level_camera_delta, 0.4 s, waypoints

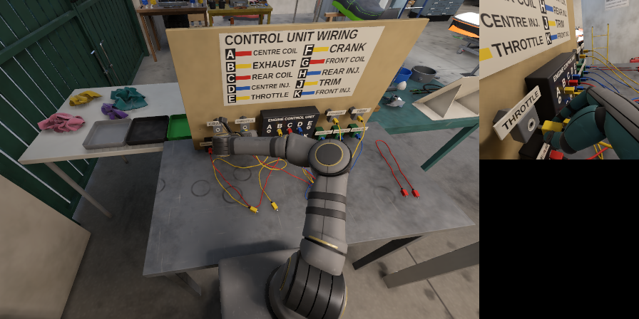R 29 534 610, -11 59 80, 99 0 13, 4, tips 13 27 104, 14 50 105, 5 37 53. Base. Head -8 49. Camera 705, 0 75 66, 100 0 0

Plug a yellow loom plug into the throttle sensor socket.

R500499516489503498496t502508498i501493498m500500500
